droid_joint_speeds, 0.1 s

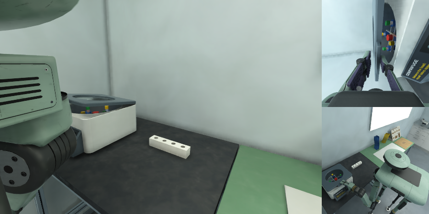R joints -111 37 29 140 95 85 -83, 499 315 231, 97 6 -22, -22 4 -97, 24. Torso joints 617. Base. Camera 68 -323 385, 89 36 -27, 38 -92 2

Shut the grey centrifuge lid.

[-0.05, -0.35, 0.00, -0.03, -0.13, -0.06, 0.33, 0.80, 0.000, 0.000, 0.000, 0.00]
